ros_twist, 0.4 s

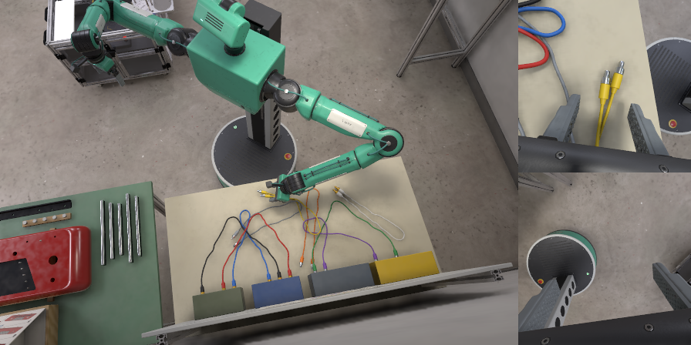R 347 -433 375, 0 0 -100, 0 -100 0, 110. L 341 348 64, 19 -41 -89, -91 -42 0, 57. Base. Camera 729 568 1546, -28 -21 -94, -53 84 -3

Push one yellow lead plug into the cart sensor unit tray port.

right_twist: {linear: {x: 0.000, y: 0.000, z: 0.000}, angular: {x: 0.00, y: 0.00, z: 0.00}}
right_gripper: {position: 0.110}
left_twist: {linear: {x: 0.019, y: -0.012, z: -0.019}, angular: {x: -0.02, y: 0.35, z: 0.00}}
left_gripper: {position: 0.031}
cmd_vel: {linear: {x: 0.000, y: 0.000}, angular: {z: 0.000}}
